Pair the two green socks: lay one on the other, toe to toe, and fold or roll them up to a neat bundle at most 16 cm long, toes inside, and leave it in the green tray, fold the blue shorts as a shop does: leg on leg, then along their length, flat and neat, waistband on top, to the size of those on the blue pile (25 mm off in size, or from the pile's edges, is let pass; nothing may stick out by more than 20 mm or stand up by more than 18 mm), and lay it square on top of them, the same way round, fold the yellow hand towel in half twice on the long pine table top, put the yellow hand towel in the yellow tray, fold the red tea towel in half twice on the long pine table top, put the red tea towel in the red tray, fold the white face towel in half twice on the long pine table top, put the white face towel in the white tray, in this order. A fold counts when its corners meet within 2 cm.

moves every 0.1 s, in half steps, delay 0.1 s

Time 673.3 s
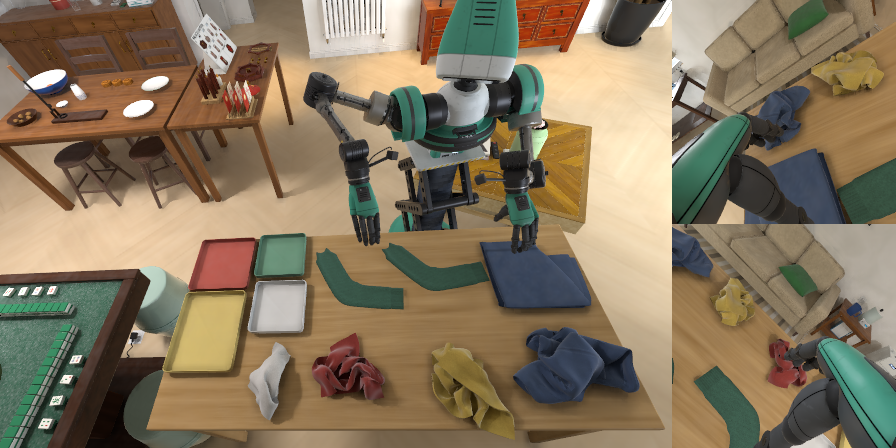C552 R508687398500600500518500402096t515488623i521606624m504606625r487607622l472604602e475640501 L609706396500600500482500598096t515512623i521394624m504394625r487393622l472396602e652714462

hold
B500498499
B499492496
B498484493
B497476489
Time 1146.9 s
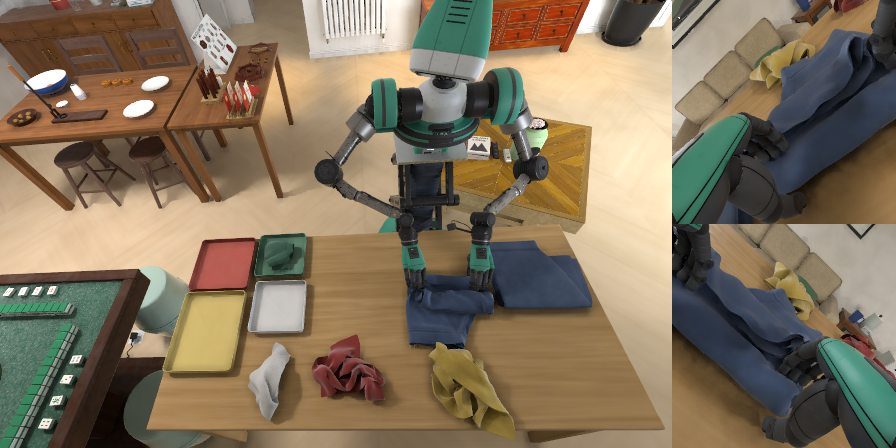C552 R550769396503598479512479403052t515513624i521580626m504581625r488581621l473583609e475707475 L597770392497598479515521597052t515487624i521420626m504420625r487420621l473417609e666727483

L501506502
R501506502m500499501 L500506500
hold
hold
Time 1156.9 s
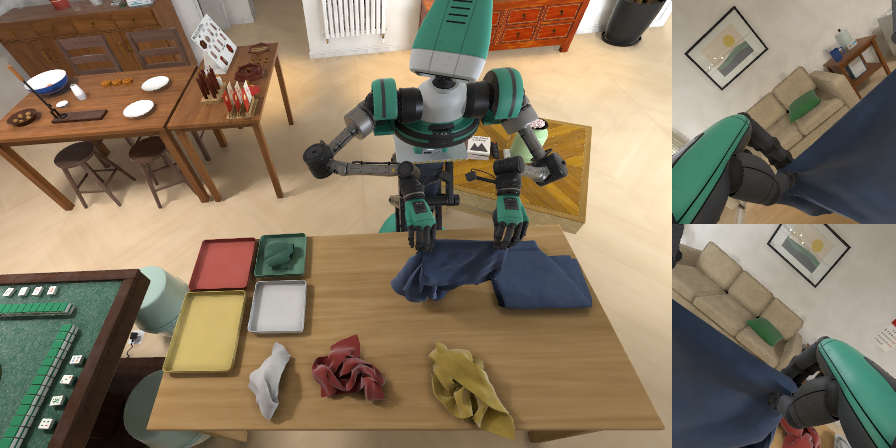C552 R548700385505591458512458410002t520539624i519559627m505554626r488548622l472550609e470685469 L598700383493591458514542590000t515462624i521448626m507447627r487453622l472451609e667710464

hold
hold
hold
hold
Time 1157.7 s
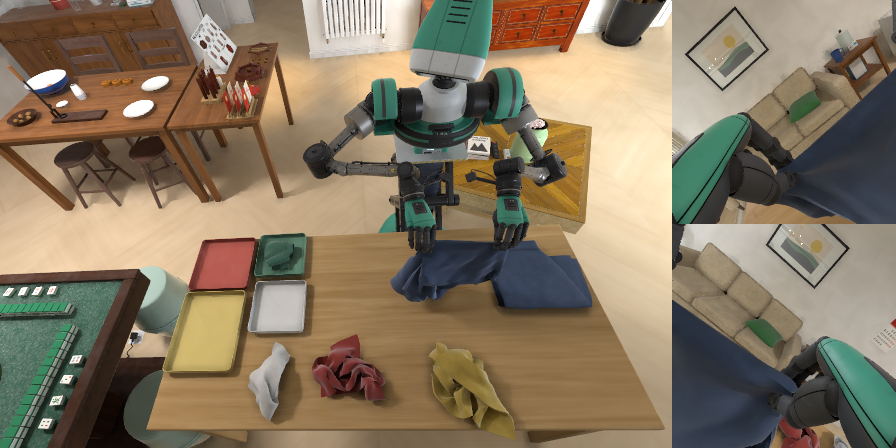C552 R547699383505590457512457411002t520539624i519559627m505554626r488548622l472550609e470685469 L597699381493590458514543589000t515462624i521448626m507447627r487453622l472451609e666710463

R486472450493500498500e507488489 L486474450492500501500
R483472442490500497500e508488488 L483472444492500501500
R484474440489500498500 L485474442490500502500
R485480442491500499500 L487480441490500502500
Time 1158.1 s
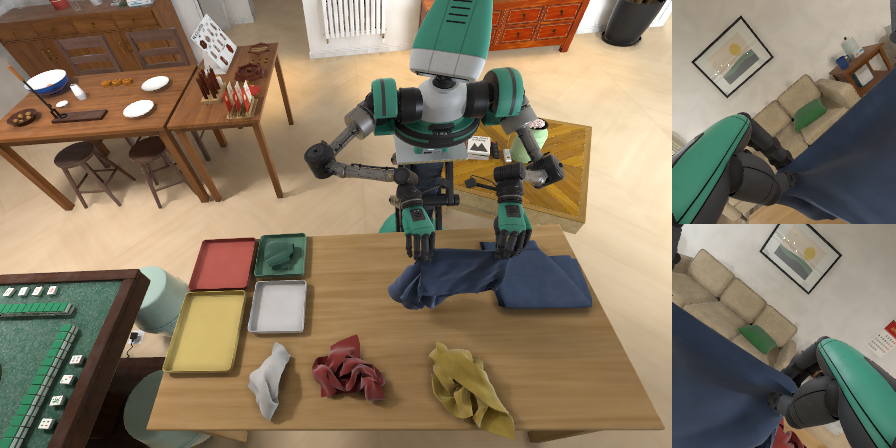C552 R544694372506588453511452413002t520539624i519559627m505554626r488548622l472550609e471683467 L594694370493588453514547587000t515462624i521448626m507447627r487453622l472451609e661707458

R488486445491500499500 L490486444490500502500
R492492445489502498500 L493492447490500502500
R496496444489502498500 L496496444488500502500
R497498441489500498500 L499500441488500502500
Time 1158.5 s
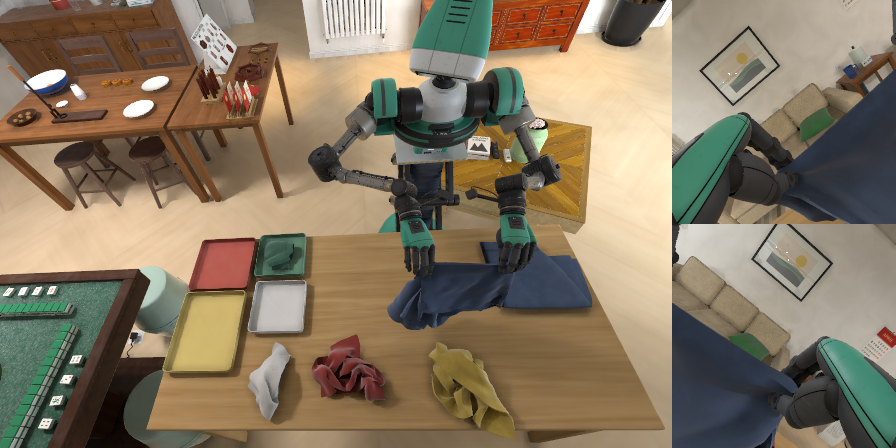C552 R542691359506585447510447416002t520539624i519559627m505554626r488548622l472550609e475684463 L591691358492585448513553584000t515462624i521448626m507447627r487453622l472451609e656704454

R498500439487500499500 L500502438488500502500m498513493
R499504441487500499500e525506480 L501504440488500502500
R501506444487500499500e525504482 L502506444487500500500e486490490
R501506451489500498500m500489494 L503506452487500500500t504466483i497523489e488490492
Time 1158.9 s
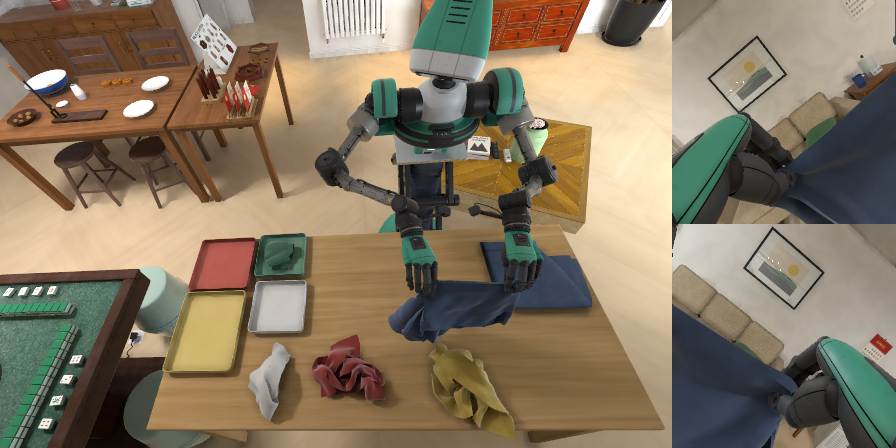C552 R541692346507580441510440420002t520540624i519559627m505554626r488548622l472550609e480685459 L591692345491580441513559579000t515461624i521448626m502449626r487453622l472451609e651702452

R499504464490500497500 L504504464490500502500
R500510478 L502512478494500502500
R501516491 L501516491
R500526504 L501526504m503510495
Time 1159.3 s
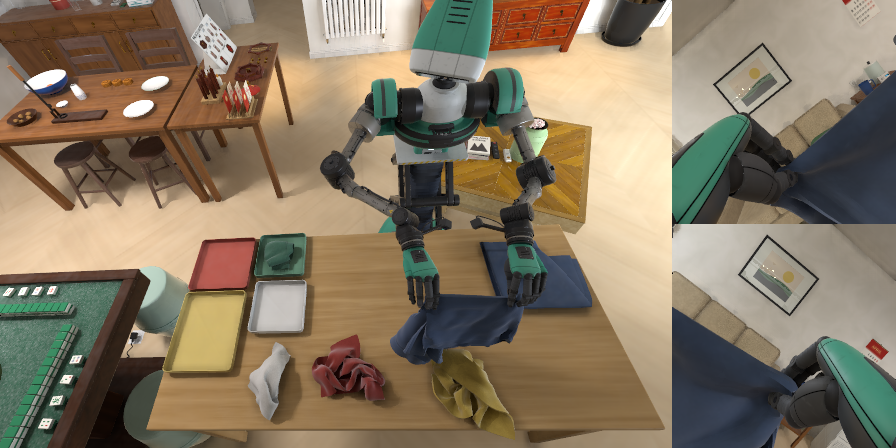C552 R542694339508577437510436423002t520540624i519559627m504554626r488548622l472550609e485686456 L591694337490577437512564576000t516461624i523448626m502450625r487453622l472451609e649701450

R499538515500500500500 L500540513502500499500
R500548522503500501500 L501550519504500499500
R500550523504500500500 L500550523504500499500t504466482
R501548525506500500500 L499548526504500500500
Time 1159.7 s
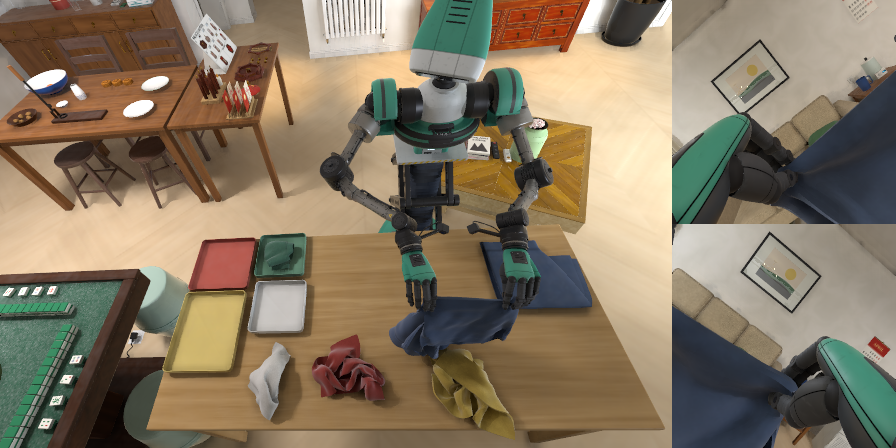C552 R542703342508578438510438423002t520540624i519559627m504554626r488548622l472550609e484691458 L592703340490578438512562577000t516461624i523448626m503450626r487453622l472451609e649705453

R501546532506500500500 L500546530506500500500
R501544536507500502500e484512519 L500544534508500499500
R501542538507500502500e482508520 L500542540508500499500
R501542542507500502500e482510520 L501542542508500499500
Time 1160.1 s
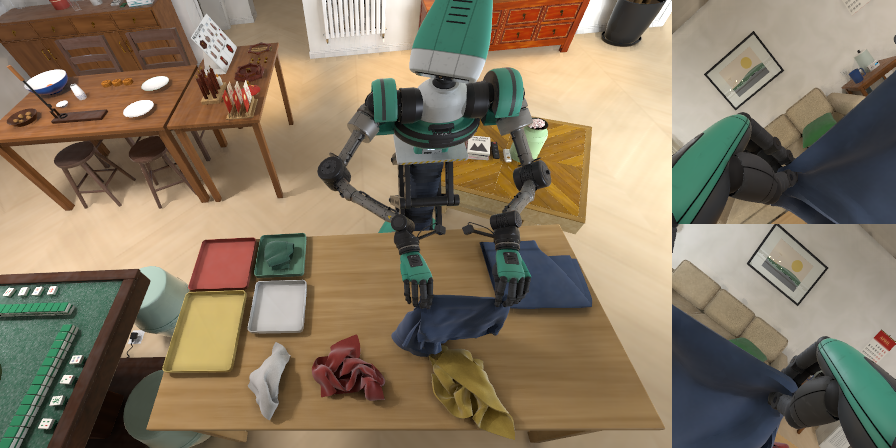C552 R542713348507581442510441420002t520540624i519559627m504554626r488548622l472550609e481695461 L591713347491581442513559580000t516461624i523448626m503450626r487453622l472451609e652711457

R501544542509500501500 L501544542508500499500
R501544542509500501500 L500542540508500499500
R499542543509500501500 L501542542508500499500e518516521
R500542545509500501500 L502544544509500497500
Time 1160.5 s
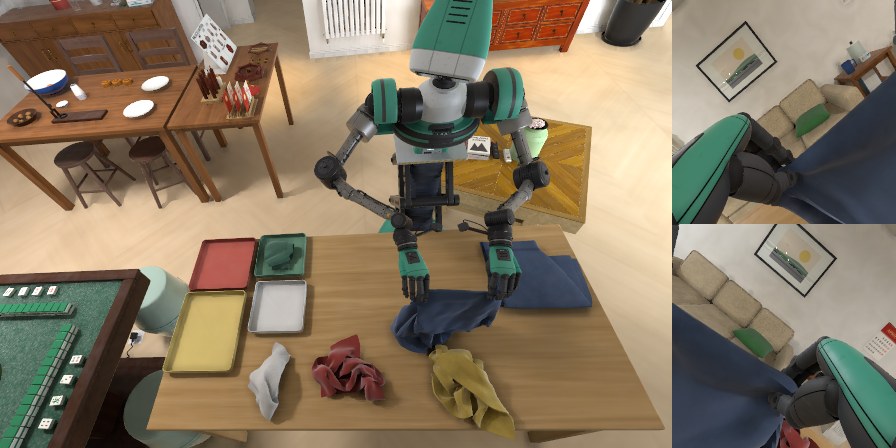C552 R542723358506584447511446416002t520540624i519559627m504554626r488548622l472550609e478697466 L592723356491584447513554583000t516461624i523448626m503450626r487453622l472451609e655716462

R502542544509500501500 L500544545509500497500
R502542544509500501500 L500542545510500498500
R500544547509500501500 L500544545510500498500
R500544547511500500500i500475490 L500544545510500498500
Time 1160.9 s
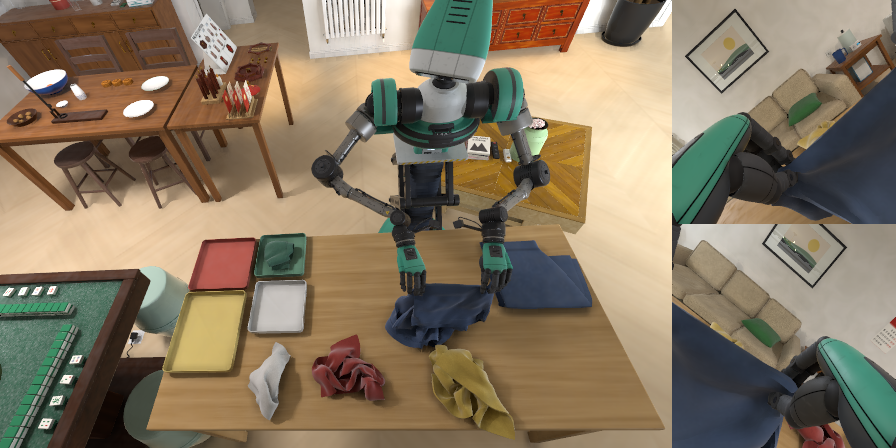C552 R542732367506588452511452413002t520539624i519559627m504554626r488548622l472550609e475700470 L592732366493588453514548587000t516461624i523448626m503450626r487453622l472451609e658720467

R500542545511500500500e487502518 L500542547510500498500
R502540544510500503500t500532483e489500515 L500540547510500498500
R502540544510500503500t500533483m500488494l500499500 L500542545510500498500
R502542544511500500500 L502544544510500498500
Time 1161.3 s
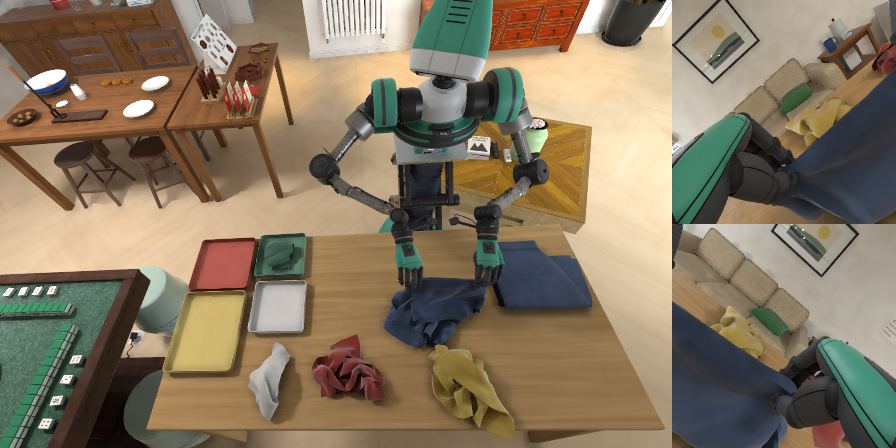C552 R542741377505591458511458410003t520539624i522558627m504554626r488548622l472550609e472701474 L592742376494591459514542590000t516461624i523448626m503450626r487453622l472451609e661723473

R502540544511500500500r500499500 L502542544510500498500
R500542545511500502500m502489495 L499540543512500498500
R499540543511500502500t500534483 L499540543513500500500e511506517
R499540543511500502500 L499540543513500500500
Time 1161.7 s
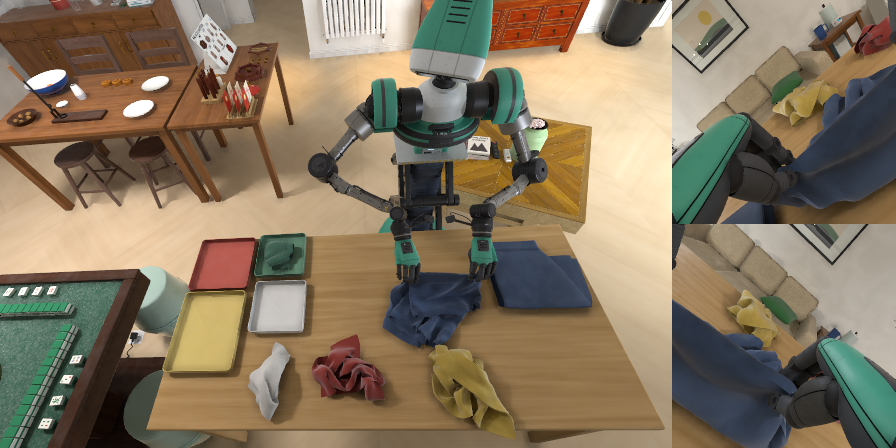C552 R542751387504594466512465407002t521539624i522558627m504553626r488547622l472549609e470703478 L592751385495594466514534593000t516461624i523448626m503450626r487453622l472451609e663726479

R501538542511500502500 L501538542510500498500
R501536538511500500500i497475489m500488494 L499536539510500498500
R503534535509500501500 L500534534510500498500
R501532532509500501500 L499534532508500499500
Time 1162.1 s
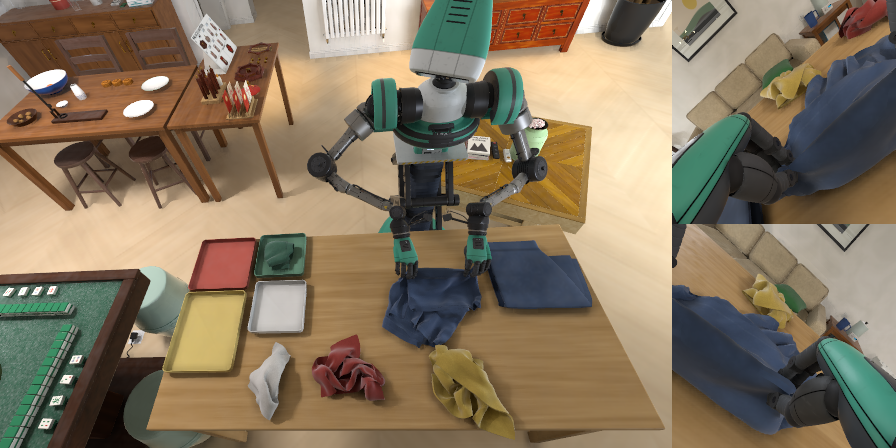C552 R543759396503596473512473405002t521538624i523558627m505553626r488547622l472549609e469704481 L592759394496596473515527595000t516461624i523448626m503450626r487453622l472451609e665728483

R500530530507500502500t499535482 L500532530506500498500
R500530528507500502500e498500505 L502530527506500498500
R500524522 L502524523506500500500
R499518515504500500500 L500518517
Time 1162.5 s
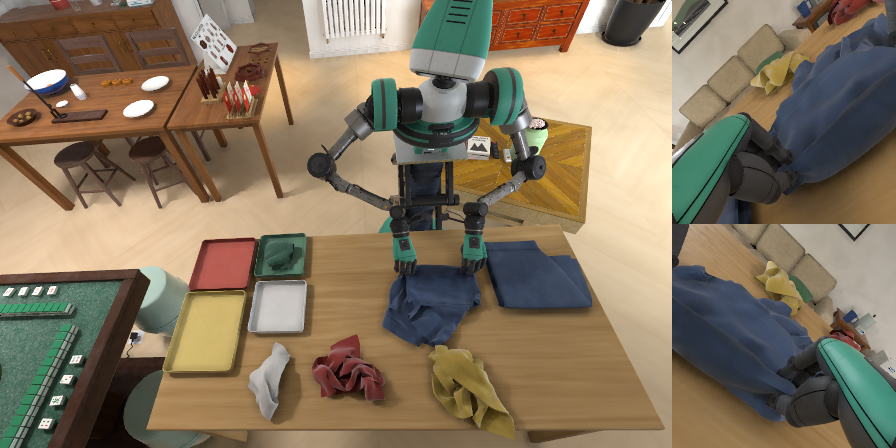C552 R543765402502597478512478403002t521538624i524557627m504553626r488547622l472549609e469705483 L592766400497597478515523596000t516461624i523448626m503450626r487453622l472451609e666729487

R500514513 L500512511502500499500
R501510508 L500508506
hold
hold
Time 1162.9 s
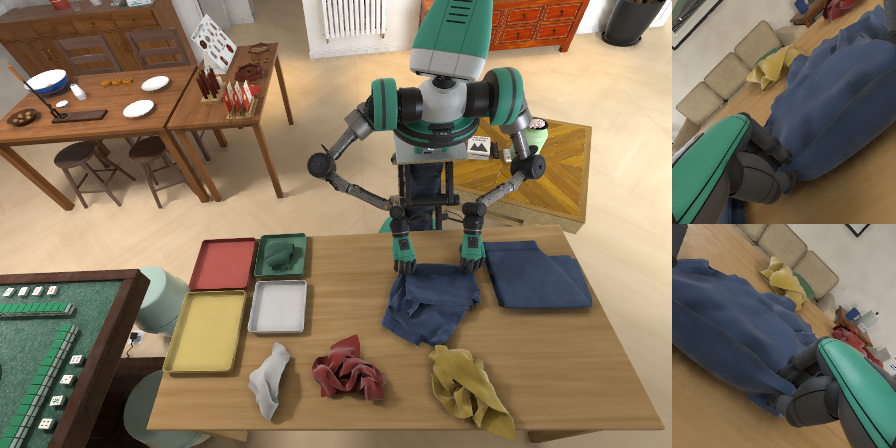C552 R543768404502598479512479403002t521538624i524558627m504553626r488547622l472549609e469706484 L592768403497598479515521597000t516461624i523448626m503450626r487453622l472451609e666730488

hold
Rt499534482r500501500 Lt503466483l500499500
Rt497523489i497485493m500496496r499507501l498506501 Lt502478490i497513494m502502497r500493501l499494501
Rt495500497i498504498m500510499r499517501l498516501 Lt500501498i499494499m501487500r499484501l498483501
Rt494483500i499517500m500515500r499527502l500525500 Lt499518500i499481500m501482500r500476500l499477500
Rt494479501i498516499m500519500r500519500l502522499 Lt499522501i499479499m500478500r500482500l501478499
R500500500t496479501i498514499m500517500r501509499l502512499 Lt499522502i499481499r501491499
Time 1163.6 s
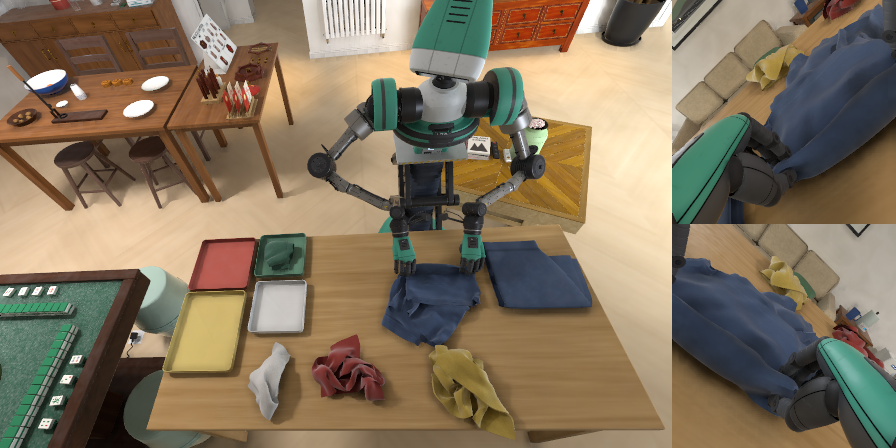C552 R543768404502598479512479403012t518535623i522564626m504561625r487562623l471563610e469706484 L592768403497598479515521597007t516463623i522442626m504440625r487439623l470437611e666730488

Rt499491500i499505499m500508500r501505498l501506499 Lt500509501i500492499m500492500r501493499l502494499
Rt500499500i500501500m500502500 Lt500502500i500499500
Ri500498500r500503500
Rm500499500 Lm500501500
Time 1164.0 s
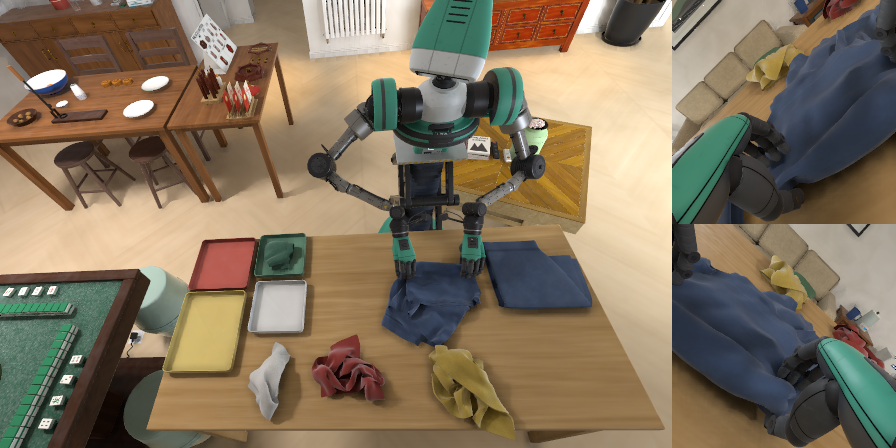C552 R543768404502598479512479403044t514517624i521576625m504576625r487574621l473577609e469706484 L592768403497598479515521597043t515482625i521424625m504425626r488426621l472424609e666730488

Lt500499500
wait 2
R500496500 L500496500
R500490500 L500490500
R498480501502498499500 L503482501502502499500
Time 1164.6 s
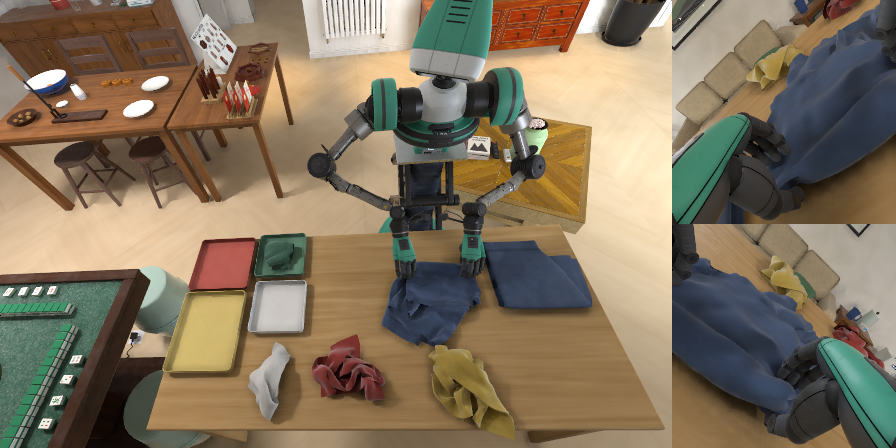C552 R543768404502598479512479403041t515519625i521574625m504575625r487575622l473577609e469706484 L592768403497598479515521597040t515481624i521426626m504426626r488425621l473424609e666730488

R498474501 L504476500
R499468496503498501500 L505470496503502501500
R499464496503498501500 L504468494504502500500
R498462494504496500500 L504466492504504499500e509486479
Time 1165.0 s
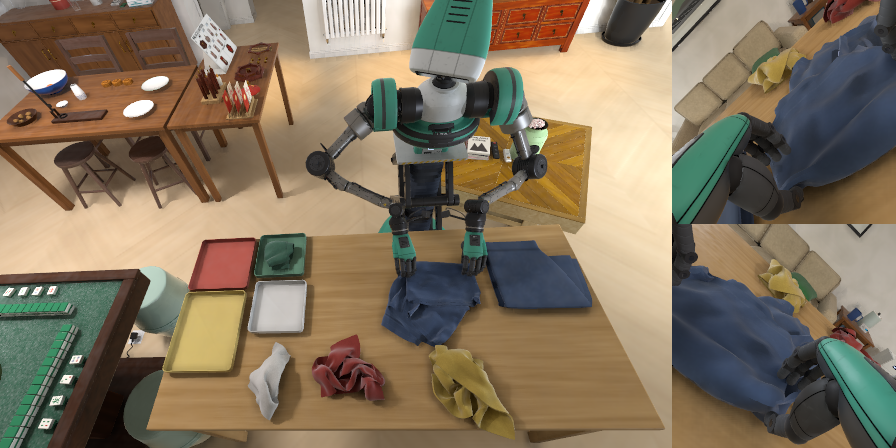C552 R542763404502598481513480403041t515519625i521574625m504575625r487575622l473577609e467703484 L593764403496598480516520597040t515481624i521426626m504426626r488425621l473424609e667728487

R498464494 L505468490504504499500
R498464490502494499500 L505470485504506499500
R501468485503490501500 L505472479502508499500
R500472472503488501500 L506474470502512499500
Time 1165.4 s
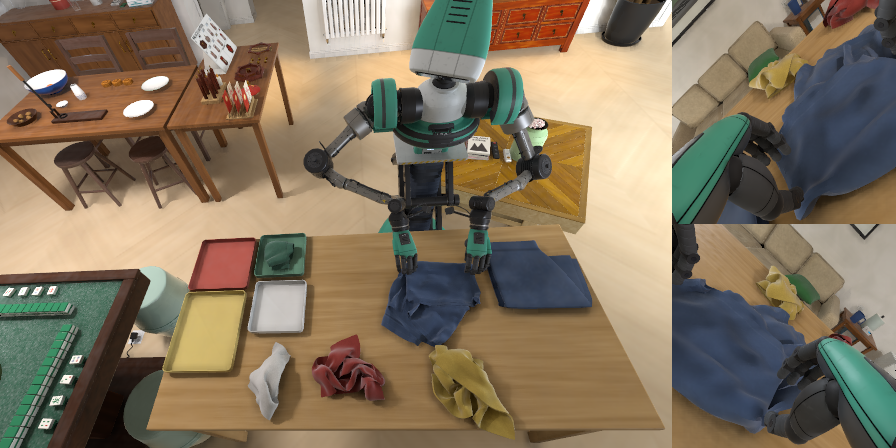C552 R542755403503598483516483403041t515519625i521574625m504575625r487575622l473577609e466700483 L594757400497599483519517597040t515481624i521426626m504426626r488425621l473424609e668726483

R503474463503486501500 L509476460502516499500
R505474451502482499500 L511476449503520501500
R506474447502478499500e512480468 L513478444503520501500
R506480447502480499500 L514482446502520499500
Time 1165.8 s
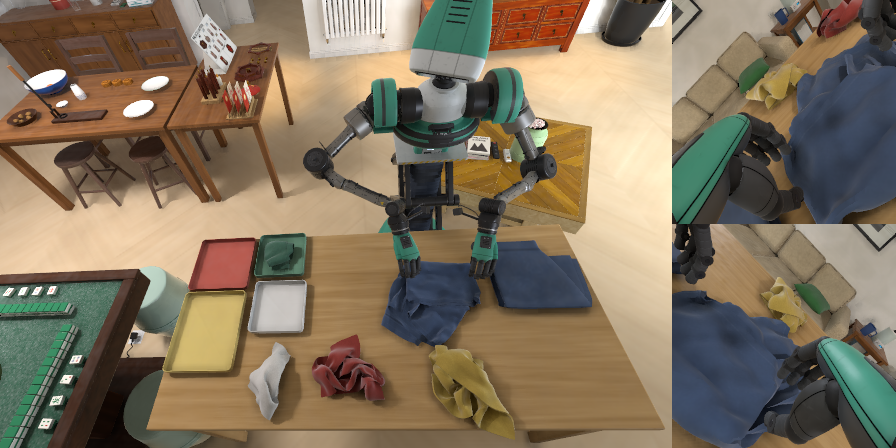C552 R543750395504599485527485405041t515519625i521574625m504575625r487575622l473577609e467697479 L595752392495599485530515594040t515481624i521426626m504426626r488425621l473424609e669721477

R504484454503482501500 L512486453502518499500
R503488467500486500500 L508490465500512500500
R501492480 L505494479500508500500
R501496491500498500500 L501496491
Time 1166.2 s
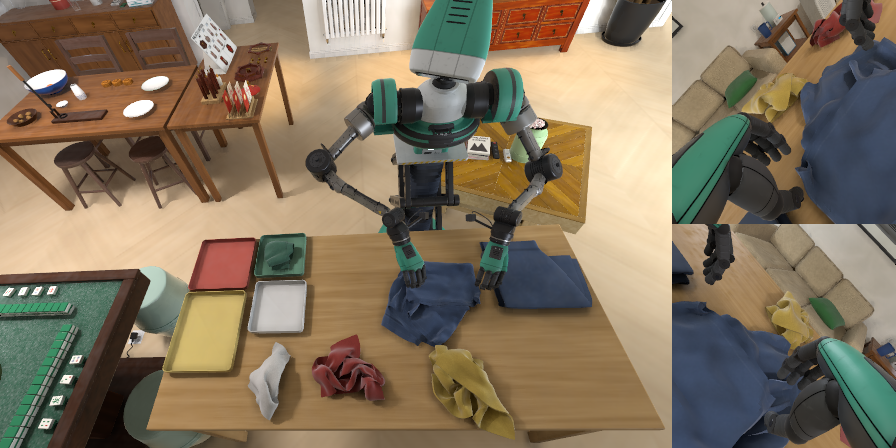C552 R544746385505599487539486409041t515519625i521574625m504575625r487575622l473577609e470694473 L598749382494599488542514590040t515481624i521426626m504426626r488425621l473424609e669717471

hold
hold
hold
hold
R499504498500502500500 L499504498500496500500
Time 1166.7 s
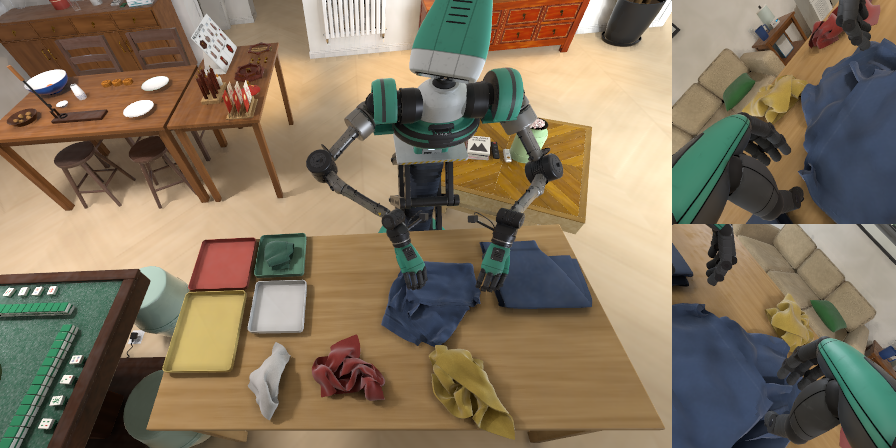C552 R544746384505599487540486410041t515519625i521574625m504575625r487575622l473577609e470694472 L598748381494599488543514589040t515481624i521426626m504426626r488425621l473424609e669716470

R500508494503506501500 L499510492502492499500
R501516487507510502500 L498518484507486497500
R502522478510516503500 L499524475509480497500
R503528473512520504500 L499530468511474496500
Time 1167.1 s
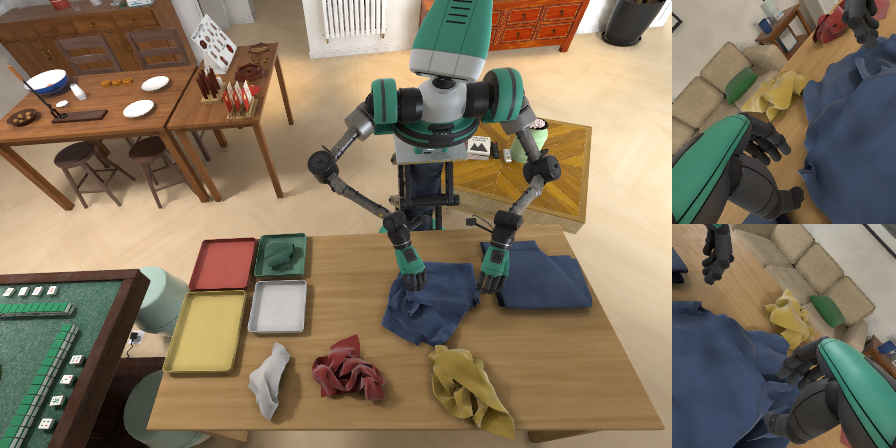C552 R544748383504599489537489408041t515519625i521574625m504575625r487575622l473577609e472695470 L598751379495599490538511592040t515481624i521426626m504426626r488425621l473424609e666717469

R502532471512522504500 L499534468511472496500
R502532476510518505500 L499532475511474496500
R500530483508514504500 L499530481507480497500
R499526492 L500528489504490499500
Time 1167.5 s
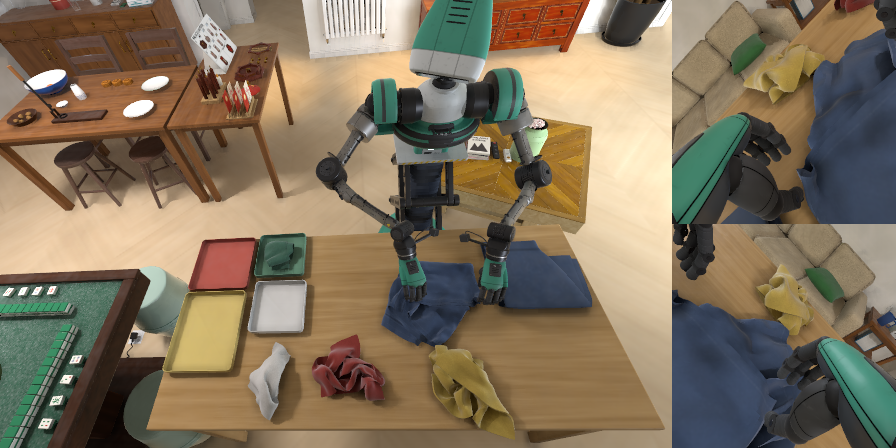C552 R544754378501600498523498403041t515519625i521574625m504575625r487575622l473577609e480698465 L598758373499600498520502598040t515481624i521426626m504426626r488425621l473424609e657717464

R502526499501504502500 L499530496
R500524500 L500528500
R501522502500500500500 L498526501
R500522500 L500524500
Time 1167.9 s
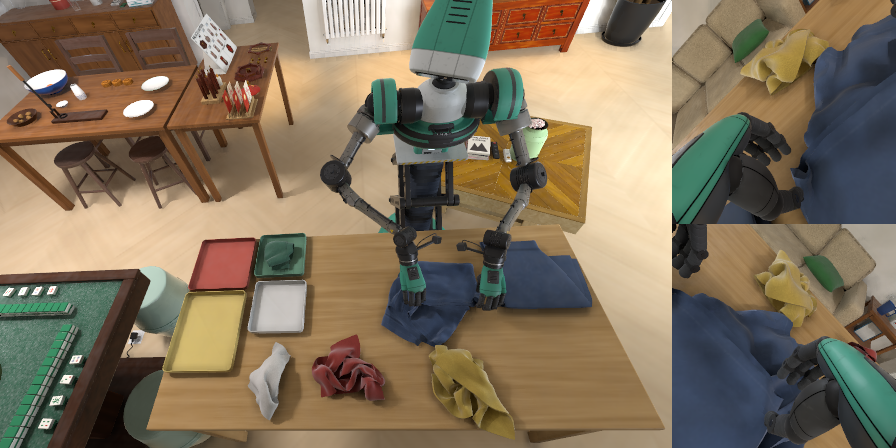C552 R544760376500600500519500402041t515519625i521574625m504575625r487575622l473577609e483700463 L598764372500600500516500599040t515481624i521426626m504426626r488425621l473424609e653718464

R500522500 L500524500
R500520500 L500522500
R498516501 L500520500
R500514500e502498499 L500516500500498500500
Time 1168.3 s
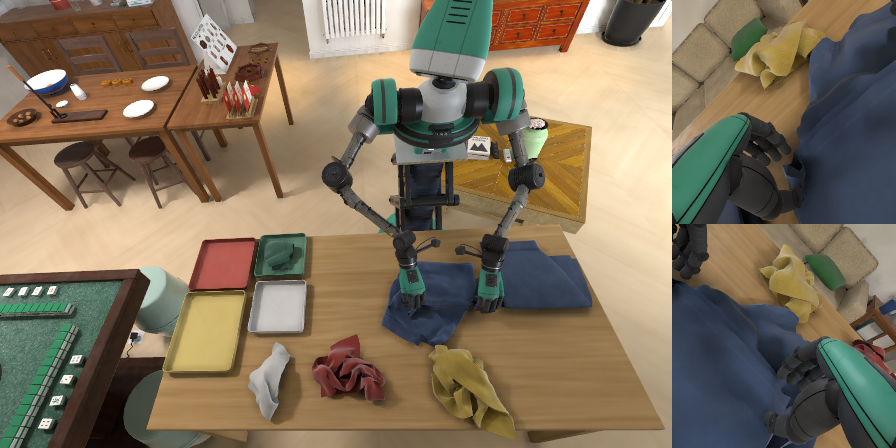C552 R544765376500600500520500402041t515519625i521574625m504575625r487575622l473577609e484702464 L598769372500600500516500599040t515481624i521426626m504426626r488425621l473424609e652719464

R500510500 L500512500
R500506500 L500506500
L501504502
L501504502
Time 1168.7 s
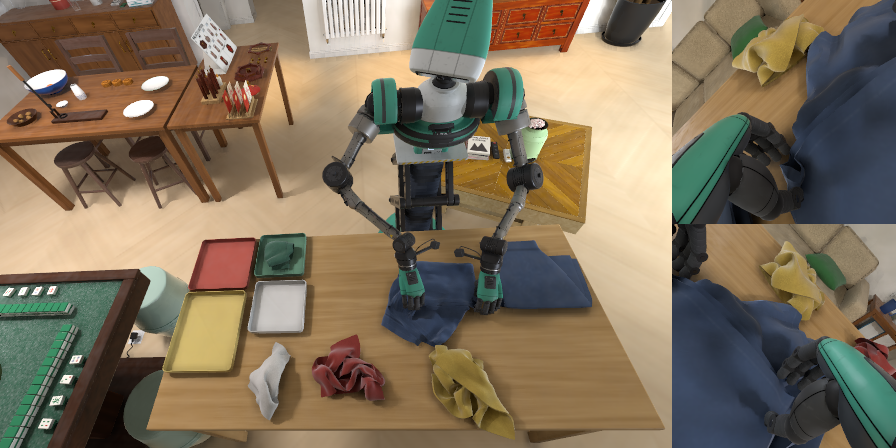C552 R544767376500600500519500402041t515519625i521574625m504575625r487575622l473577609e484702464 L598772372500600500515500599040t515481624i521426626m504426626r488425621l473424609e651720465

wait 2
Rt500506500i500495500m500495500r500494500l500495500 Lt500495500i500506500m500505500r500505500l500505500
hold
Ri500495500m500495500l500494500 Li500506500m500506500l500505500
Rt500505500i500495500m500495500r500494500l500495500 Lt500495500i500506500m500506500r500504500l500505500
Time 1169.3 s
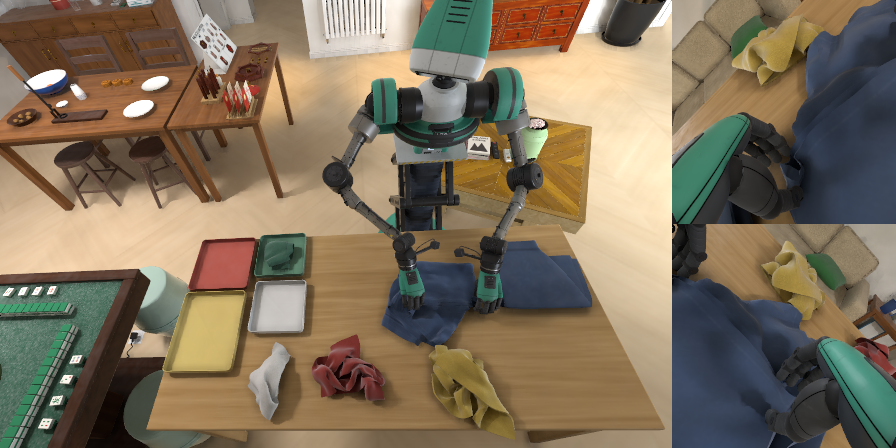C552 R544767377500600500519500402033t515523625i521571625m504571625r487571622l473574609e484702464 L598772372500600500515500599034t515479624i521430626m504429626r488428621l473427609e651720465

Rt500505500i500495500m500495500r500494500l500495500 Li500506500m500506500r500504500l500505500
Rt500505500i500495500m500495500r500494500l500495500 Lt501495500i500506500m500506500r500504500l500505500
R501500502t500505500i500495500m500495500r500494500l500495500 L501504502t501495500i500506500m500506500r500504500l500505500
Rt500505500i500495500m500495500r500494500l500495500 Lt501494500i500506500m500506500r500504500l500505500
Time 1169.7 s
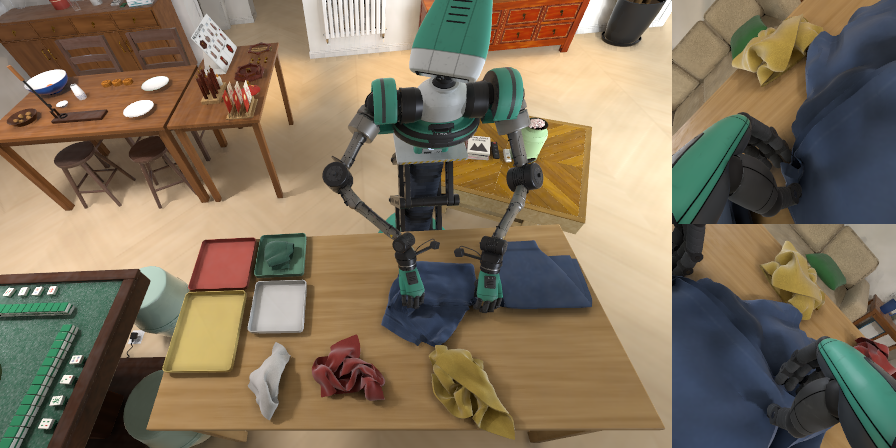C552 R544767377500600500519500402022t515528625i521565625m504565625r487564622l473568609e484702464 L597772372500600500515500599025t514476625i521437626m504436626r488433621l472433609e651720465

Rt500505500i500495500m500495500r500494500l500495500 Lt500494500i500506500m500506500r500504500l500505500
Rt500506500i500494500m500495500r500494500l500495500 L501504502t500493500i500507500m500506500r500504500l500505500
R500502500t500506500i500494500m500495500r500494500l500495500 Lt500493499i500507499m500506499r500504500l500505500
Rt500506500i500494500m500495500r500494500l500495500 L503504501t501492499i500508499m500506499r500504500l500505500
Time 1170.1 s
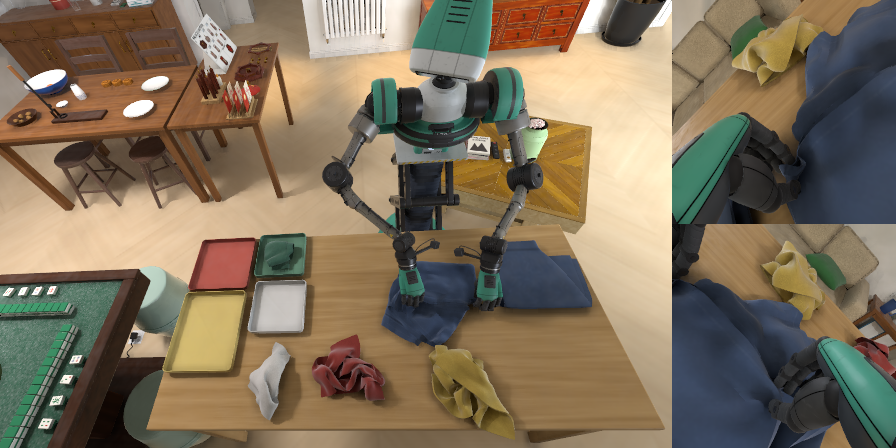C552 R544767377500600500519500402011t515533625i521560626m504559625r487557622l472562609e484702464 L597771372500600500515500599014t514472625i521443626m504444626r488438621l472439609e652720465

R501500502t500506500i500493500m500495500r500494499l500495500 L503504501t501492500i500507499m500506500r500504500l500505500
Rt500507499i500493499m500494499r500494499l500495500 Lt501493500i500506499m500505500r500504500l500505500
R498500501t500508499i500492498m500494499l500495500 L501504502t501493499i500505498m500505500r500504500l500505500
Ri500492498m500494499l500495500 Lt501489497i499506498m500503499r500508500l500506500
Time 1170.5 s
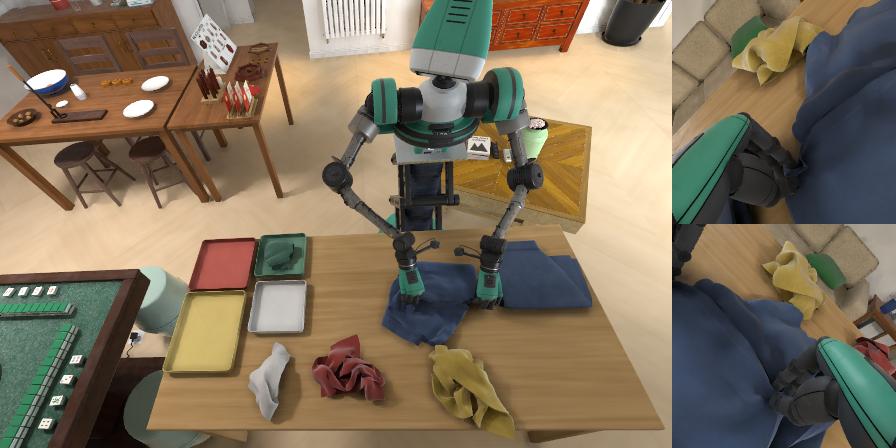C552 R544767377500600500519500402002t515538626i521554627m504555626r487550622l472556609e484702464 L597771372500600500515500599002t514467625i521450626m504450626r488443621l472445609e652720465

Rt500504499i500496499m500494500l500495500 Lt503476491i498513495m501506497r500509500
Rt500510497i499493498m500498499 L502506499t505465483i497519491m501509494
R500500500t501524491i498486495m501494497 Lt505463482i498521490m501510494
Rt503537483i498479491m501491494 L503504501
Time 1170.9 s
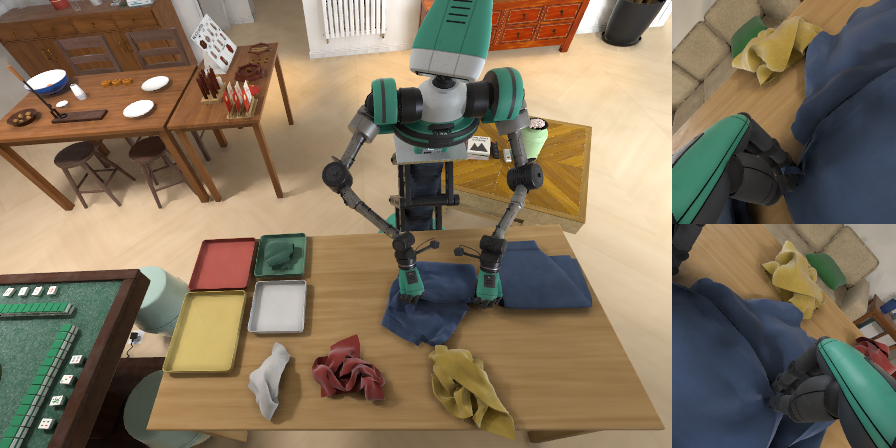C552 R544767377500600500519500402000t516537626i522553626m504550627r487547621l472550609e484702464 L597772372500600500515500599000t514464625i520451625m504451626r488452622l472451609e652720465

Rt504541479i498477489m501490494 Lt505464482
Rm501490494 Lt505463482m503509496
hold
hold
